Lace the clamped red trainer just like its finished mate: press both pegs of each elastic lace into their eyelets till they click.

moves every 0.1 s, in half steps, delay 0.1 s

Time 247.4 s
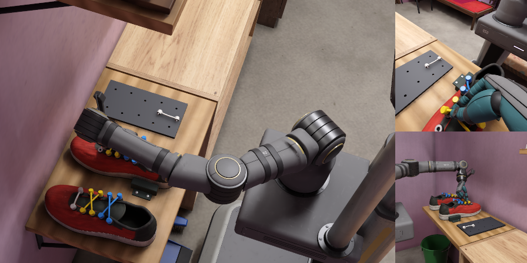C558 R491856467474585546594534490000t512535605i514544606m506537554e548811416

hold
R500500502
hold
hold
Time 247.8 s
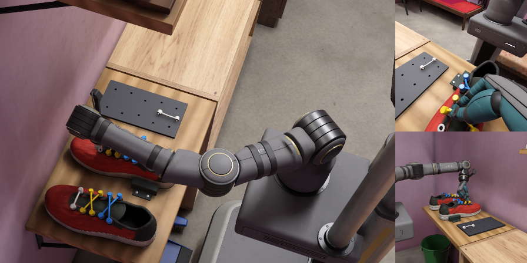C558 R490856467480586547593532482000t512535605i514544606m506537554e546814420

hold
R500502500
R500504500
R500506498
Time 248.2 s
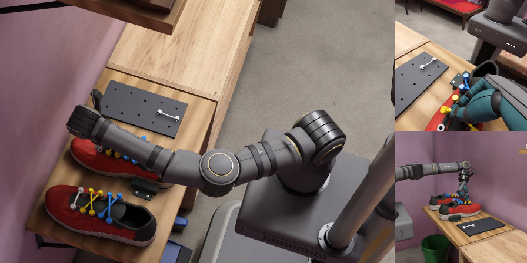C558 R490856467480586547593532482000t512535605i514544606m506537554e546814420

hold
R502502498500498500500
R504502500500496500500
R506500501e505510488
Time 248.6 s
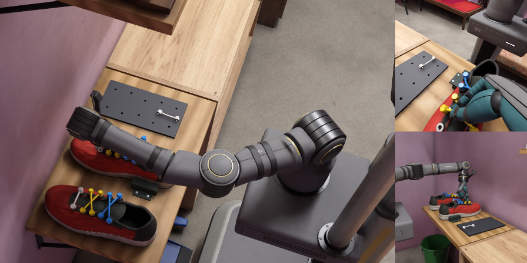C558 R490857467480586547593532482000t512535605i514544606m506537554e546815420

R508500501500496500500
hold
R506500501
R504500502500498500500
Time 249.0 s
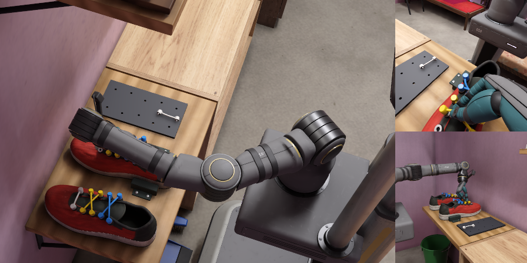C558 R491857466478586547594532485000t512535605i514544606m506537554e547816418

R504500502
hold
hold
hold
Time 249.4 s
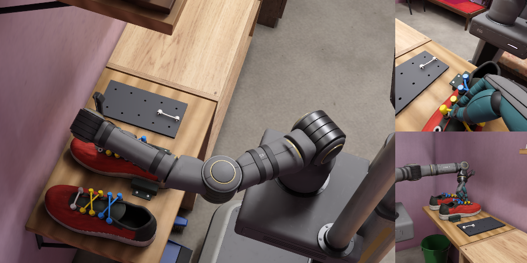C558 R491857466478586547594532486000t512535605i514544606m506537554e547816417

hold
hold
R502498502498498500500
R504498502
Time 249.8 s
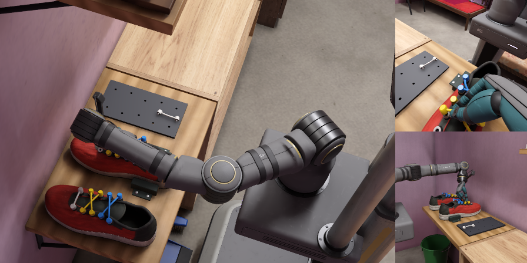C558 R491857467478586547594532486000t512535605i514544606m506537554e547816417

R504498502500496500500
R504500502
hold
hold
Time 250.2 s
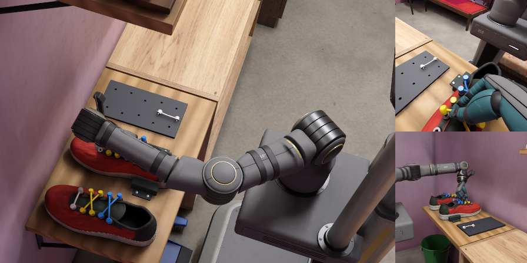C558 R492857467477586546594532487000t512535605i514544606m506537554e548816416

hold
hold
Rt501508497i502490496m500500501
Rt501503498i501496498m500500504
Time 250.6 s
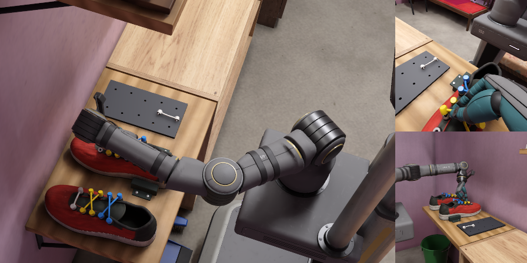C558 R492857467477586546594532487000t512535605i514544606m506537554e548816416

Rt500497499i500503499m500499506
Rt500496500i499505500m500499506
Rt500495500i499505500m500500505
Rt500495500m500500502
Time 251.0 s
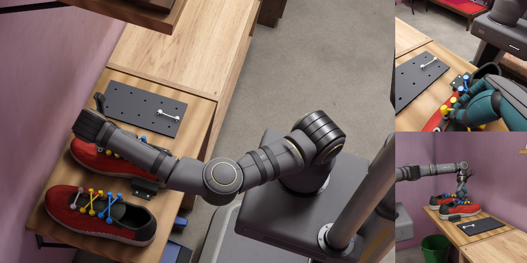C558 R492857467477586546594532487000t512533604i514546605m506536560e548816416

Rt500498500i499505500m500501501
Ri499505501
R502498502
Rm500500501
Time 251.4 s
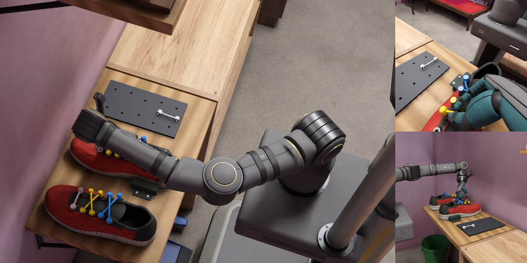C558 R492857467477586546594532487000t512529604i514547604m506537562e548816416

Rt500501500i499505501
hold
Ri499505502m499500500
Ri499505502
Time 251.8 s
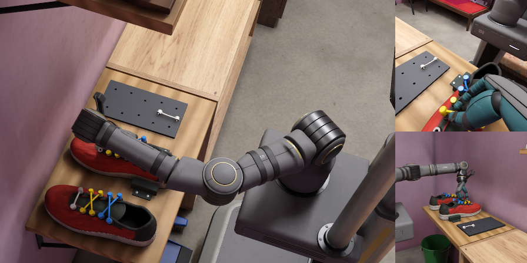C558 R492857467477586546594532487000t512530604i513548604m506537563e548816416

hold
Ri499506501
hold
hold
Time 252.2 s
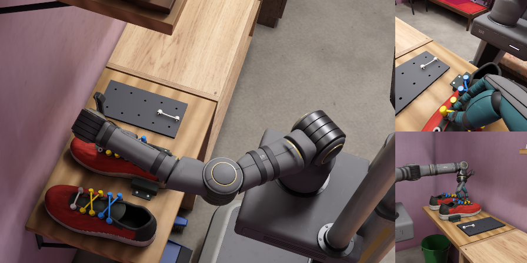C558 R492857467477586546594532487000t512530604i513548605m505537563e548816416

R504498500i499506502
hold
hold
R504496502i499506501
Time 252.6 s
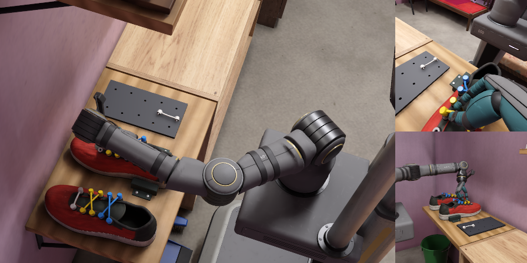C558 R492857466477586546594532487000t512530604i513548606m505537563e548816416

R506494503
R506494501
R506494501i499507501
hold
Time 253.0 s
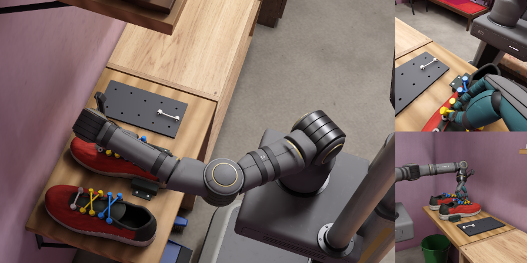C558 R492856466477586546594532488000t512530604i513548605m505537563e548816415

R504496502
hold
hold
hold
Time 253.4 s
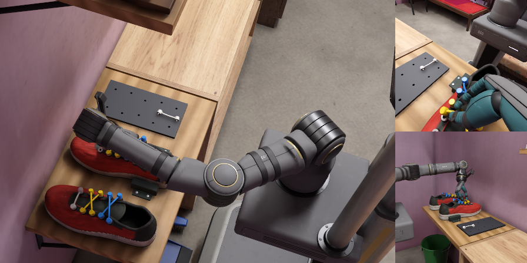C558 R492856466477586546594532488000t512530604i513549605m505537563e548816415

Ri499505501
R502496502t501496500i499509501
R498488500
R494482497i499510501
R486484495498500502500
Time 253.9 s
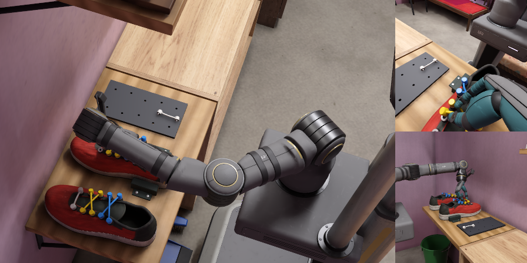C558 R492855466477586546594532488004t513528604i513552606m505537563e548816415

R478490496496498504500t500499500i500499499
R474498498i500495499
R474502500496498504500i500494499
R478504500496498504500
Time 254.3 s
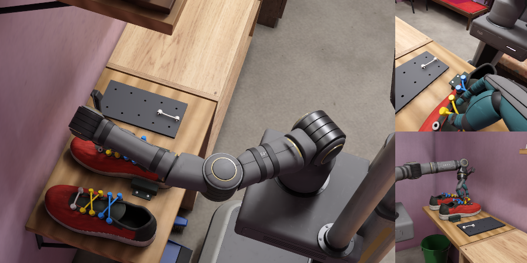C558 R489853465476586545594533488007t512527604i513556606m505537563e547814418

R482506502t501499501i500498500
R486508503498498504500
R488508503498498504500t502498501
R488508503498498504500
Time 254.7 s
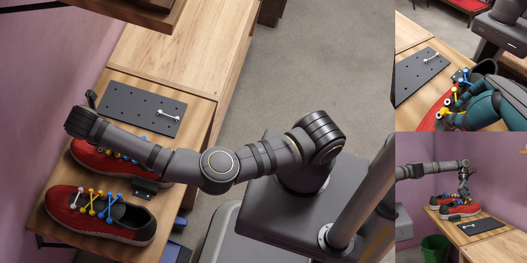C558 R486855465474587543593534488004t512528604i513553605m505537562e545813421

R490506503498498504500
R494504501498498502500
R498502502t499500500
hold
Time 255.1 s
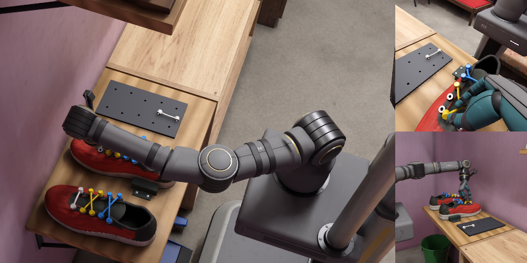C558 R484856465472586542593536489006t514526605i513552605m505537562e545813422

hold
hold
hold
R504494502494486497500
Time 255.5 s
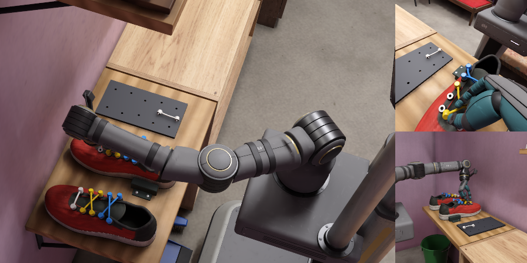C558 R484856465472587541593535489006t513526605i513552605m505537562e545813422

R506488505489470493500
R505486507481448488500e508494483
R505488509478432482500
R503494510476422478500
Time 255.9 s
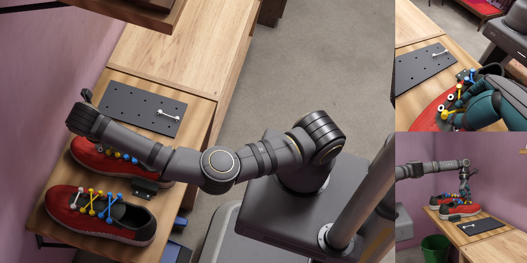C558 R484855466469590530595531504006t513526605i513552605m505537562e546812421

R501496508478420474500
R501498508484430474500
R501498508490442479500
R501500506493464487500
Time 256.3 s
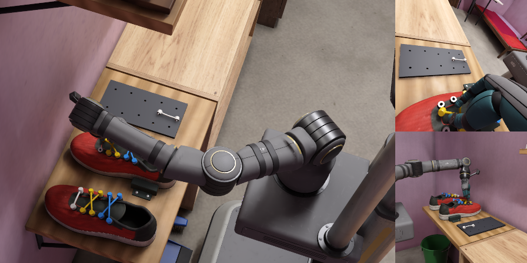C558 R484854466475597506588520542006t513526605i513552605m505537562e546811420

hold
hold
hold
hold
R500510500
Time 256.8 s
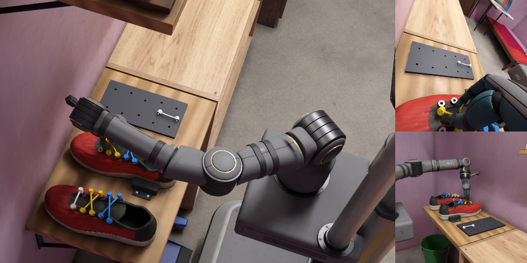C558 R484855467478598501584518552006t513526605i513552605m505537562e546811419

R500520500
R500526500e502520496
R500524500
R500518500
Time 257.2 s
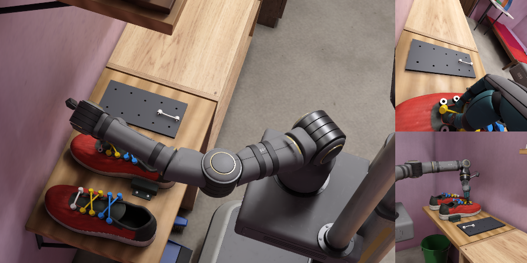C558 R484858466478598501584518551006t513526605i513552605m505537562e547812419

hold
hold
hold
R502498502
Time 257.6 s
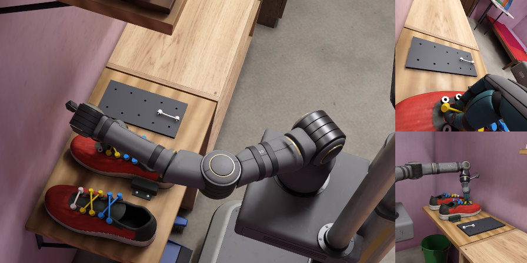C558 R484860466478598501584518551006t513526605i513552605m505537562e546814419

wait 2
Rt500506500i501495500m501500500
hold
Rt500506500i501494500
Rt500506500i500494500
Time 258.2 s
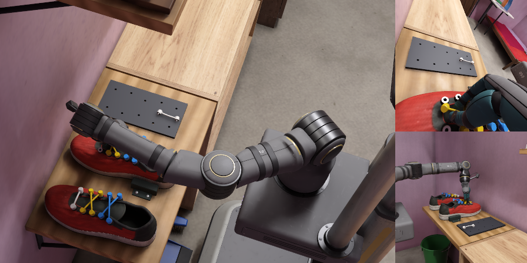C558 R484859466478598501584518551001t513530605i513549606m505537562e547814419

Rt500506500i500494500
Rt500507500i501494499
Rt500509499i501493498
Ri501494498
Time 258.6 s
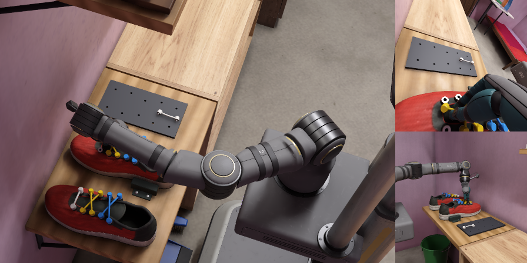C558 R484859466478598501584518551000t513534606i514546606m506537562e547814419

Rt500509497i501491497m500500499
Rm500500498
Rm500500497
hold
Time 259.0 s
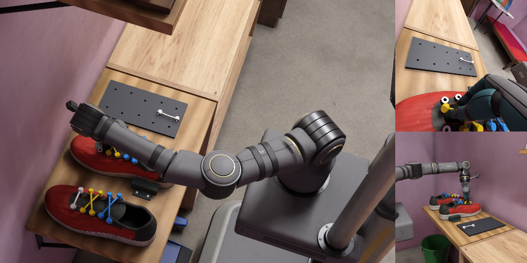C558 R484859466478598501584518551000t513535606i513546606m506537561e547814419

Rm500500498
hold
R502494500502506500500m500500499
R506482499506516505500
R510476499513536509500
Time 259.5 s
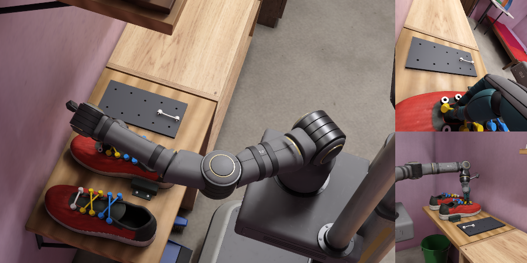C558 R484859466478598501584518551000t513535606i513546606m506537559e547814419

R514476499521558514500
R518484500527572515500
R518492502529576513500
R518498504529572509500
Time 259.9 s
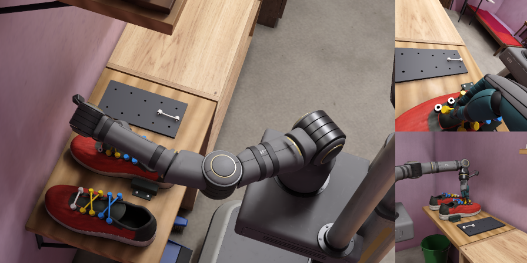C558 R486856466475595518594520528000t513535606i513546606m506537559e547813418

R516502505526562506500e488518523
R512502505520546504500e488516521
R508502503512526501500e493512513
R504500502504512500500
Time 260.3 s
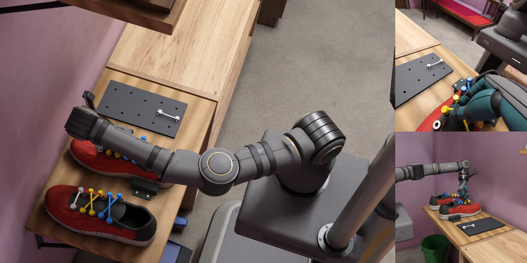C558 R490855467481589541597523495000t513535606i513546606m506537559e545815421

hold
hold
hold
hold
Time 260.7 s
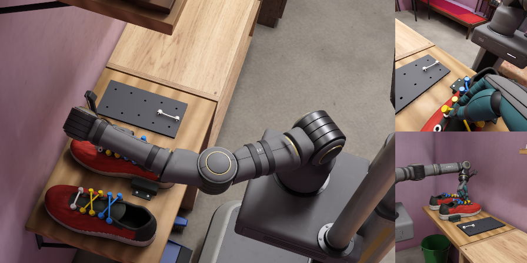C558 R490855467484589543597523490000t513535606i513546606m506537559e545816422

R498502504500498500500
R495504506500496502500
hold
hold
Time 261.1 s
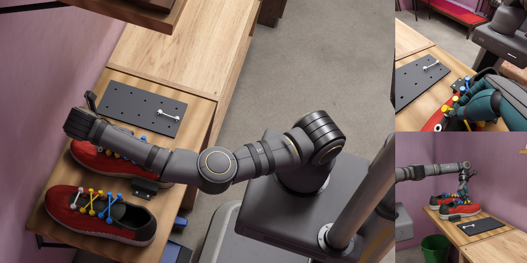C558 R490856467483589543597523491000t513535606i513546606m506537559e545816422

hold
hold
R500502502
R500504500
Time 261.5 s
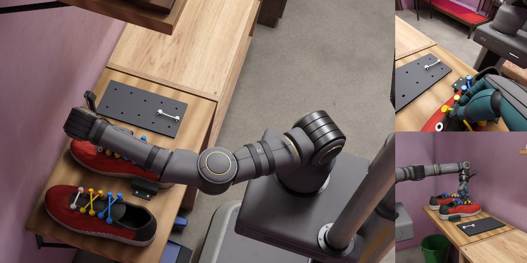C558 R490856467482588543597524492000t512535606i513546606m506537559e545816422

R500506500
hold
R504502500500498502500
hold
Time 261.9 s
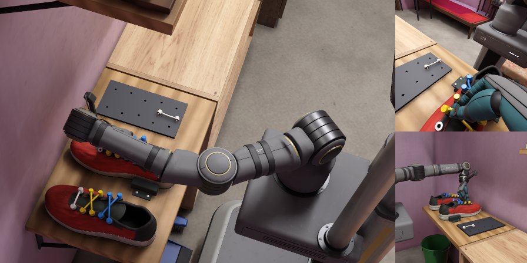C558 R490857467482588543597524492000t513535606i513546606m506537559e545816422

R508500501500496502500
R508500503
R508500503500496500500
R508500503
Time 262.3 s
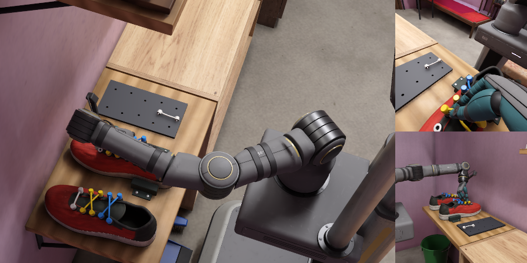C558 R491857467480588543597525494000t513535606i514546606m506537559e546816420

R506500503502498502500
hold
hold
hold
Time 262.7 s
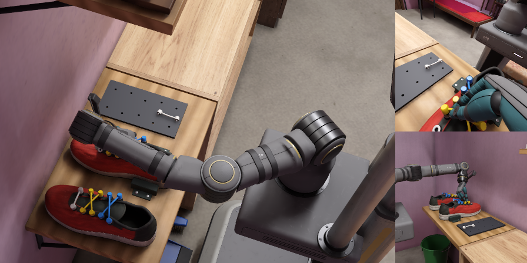C558 R491857467479588543597525495000t513535606i514546606m506537559e547817418

R502498502498500498500
R504498502
R506498503498498496500
hold
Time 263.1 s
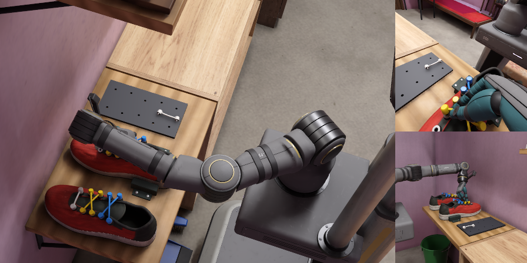C558 R491857467480588543597525495000t513535606i514545606m506537559e547817418

R506498501
hold
hold
hold
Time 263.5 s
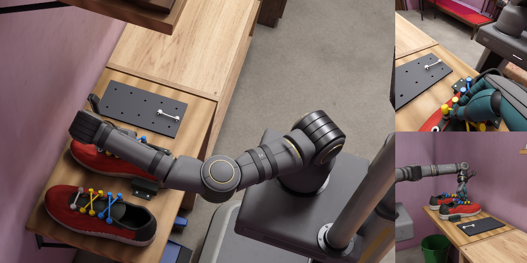C558 R492857467480588542597524496000t513534606i514545606m506537558e547817418

Rt500509498
hold
Rt500505499i501496499m500500501
Rt500499499i500501499m500500502
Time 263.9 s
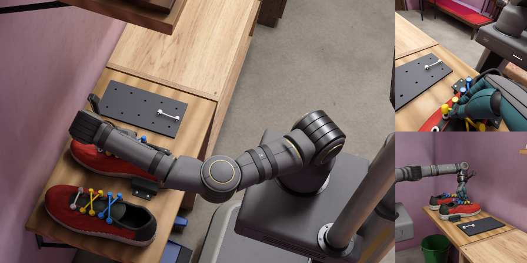C558 R492857467480588542597524496000t513535606i514545606m506537558e547817418

Rt499493499i499504499
Rt500495498i499505499m500500503
Ri499507499
Rt500498498i499507500
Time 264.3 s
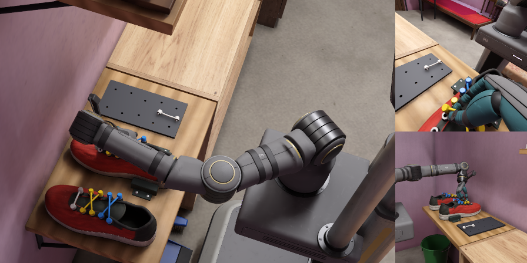C558 R492857467480589542597524496000t513530605i514545604m506537561e547817418

Rt500500499i499508501
hold
R502496502t500503500i499503501m500500499
R502492502m500500498
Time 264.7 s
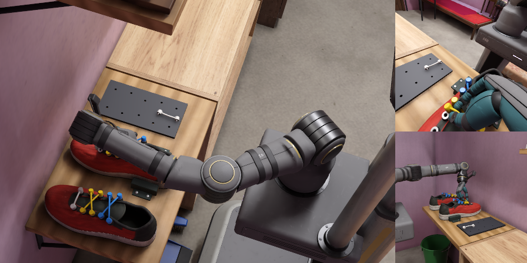C558 R492857467480588542597524496000t513529604i514546603m506537562e547817418

Rm500500497
hold
Rm500500498
hold
